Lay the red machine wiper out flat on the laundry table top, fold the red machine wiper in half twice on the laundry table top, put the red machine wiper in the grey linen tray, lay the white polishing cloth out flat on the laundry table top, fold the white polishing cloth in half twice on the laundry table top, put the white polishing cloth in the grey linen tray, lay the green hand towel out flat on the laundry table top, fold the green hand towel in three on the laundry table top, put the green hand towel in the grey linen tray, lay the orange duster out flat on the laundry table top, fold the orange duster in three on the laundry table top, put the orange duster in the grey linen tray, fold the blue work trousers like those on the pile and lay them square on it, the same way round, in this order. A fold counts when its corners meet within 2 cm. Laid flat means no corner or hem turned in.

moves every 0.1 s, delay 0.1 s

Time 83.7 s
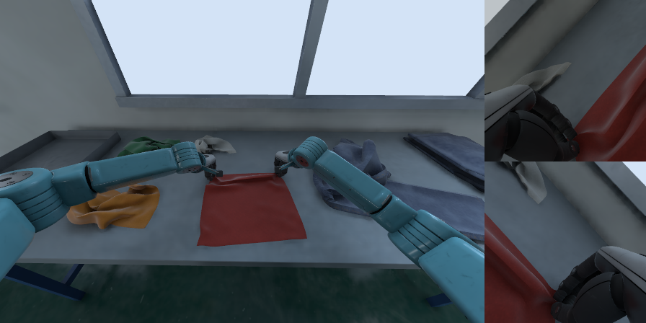C540 R537612365499600506482494598000t516542622i521556624m504558624e589578284 L469612360500600506491506401000t516458622i521444624m504444624e407556291 E500540

Ri499485494
Lt502479490i499515494
Rt502520491
Ri499484493m501492497 Lm501507497
Lt502478490
hold
Rt503521490
R500502500i501483493 L500500500i498516494
R500498500 L499496500m500508497
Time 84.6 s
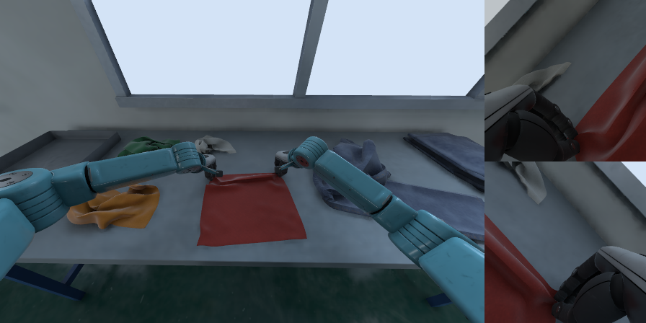C540 R537612365499600506483494598000t515542622i519557624m504557624e589578284 L469612360501600506491506401000t517457622i522443624m505444624e407556291 E500540

R500495500 L499492501i498516493
R500492500 L500490501t502477489i498516493
R500490500 L500489500
R500489500m500495498 L500490500
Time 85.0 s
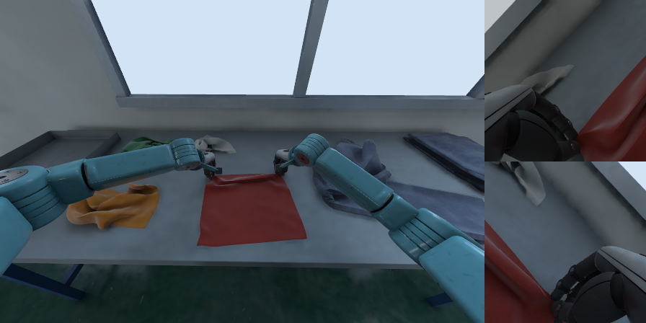C540 R537609365499600506483494598000t516544622i524555624m504553623e589577285 L469609360501600506491506401000t516458623i521444625m505445624e406555291 E500540

R500490500 L500491500
Lt502476489m500507497
Rt502520491
Li499516493
